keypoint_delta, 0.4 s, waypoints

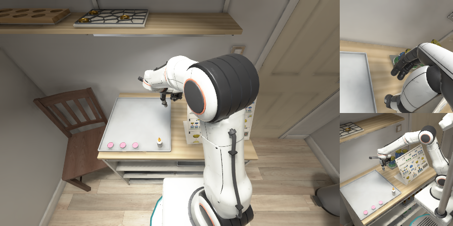R -1 631 619, 1 100 2, 64 -2 77, 51, tips 22 30 177, 34 103 178, 9 103 178, -14 57 94, -31 55 84. Base. Head 0 50. Camera 828, 0 77 64, 100 0 0

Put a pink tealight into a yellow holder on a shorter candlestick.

R389542408492499512508500482t500500500r500500499l500500500 B500500500
